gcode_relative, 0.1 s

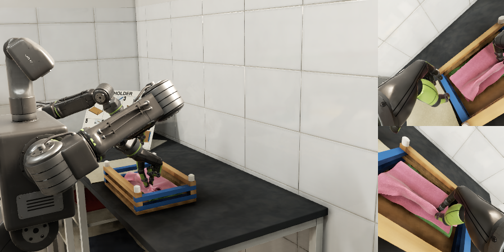R 411 113 56, 1 5 -100, 100 7 2, 0, tips 15 37 125, 16 53 126, 6 44 65, -10 41 58, -21 41 53. L 433 302 141, -8 -6 -99, -99 14 7, 24, tips 15 -20 125, 15 -74 126, 6 -43 75, -10 -40 66, -21 -39 59. Base. Camera -138 -1168 549, 47 85 -21, 87 -49 -3

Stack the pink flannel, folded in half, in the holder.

T1 G91 G1 X0.5 Y0.0 Z3.5 A0.0 B0.0 C0.0 S0.4
T1 M100 (middle) 0.0 0.5 -0.9
T1 M100 (ring) -0.5 0.8 -1.1
T1 M100 (little) -0.2 0.6 -1.0
